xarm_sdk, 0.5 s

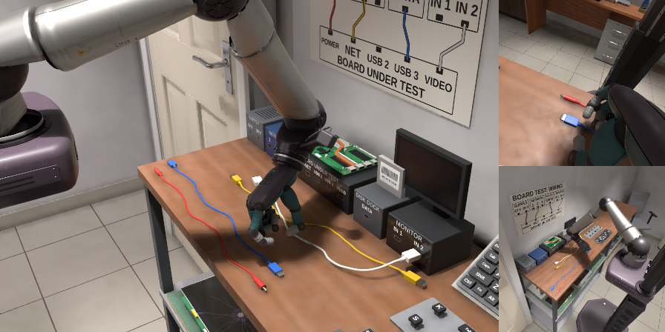R 451 -161 41, 1 -38 -93, -100 -3 0, 15, tips 17 26 106, 17 69 108, 6 43 74, -10 41 66, -21 39 60. Base. Camera 45 -872 637, 39 79 -47, 88 -47 -5
arm.set_servo_cartesian([450.9, -160.7, 41.3, 179.9, -22.1, -88.4])
arm.set_gripper_position(133)
arm.move_thumb(16.9, 25.9, 106.3)
arm.move_index(17.1, 68.5, 107.9)
arm.move_middle(6.2, 43.4, 73.9)
arm.move_ring(-10.1, 40.6, 65.8)
arm.move_little(-21.0, 39.3, 59.5)
base.move(0.0, 0.0, 0.0)

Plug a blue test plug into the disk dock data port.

arm.set_servo_cartesian([426.2, -173.8, 2.5, 179.9, -22.0, -88.4])
arm.set_gripper_position(134)
arm.move_thumb(16.9, 25.1, 106.2)
arm.move_index(16.6, 68.4, 108.1)
arm.move_middle(6.2, 43.7, 73.3)
arm.move_ring(-10.2, 40.6, 65.2)
arm.move_little(-21.5, 39.4, 59.0)
base.move(0.1, 0.0, 0.0)
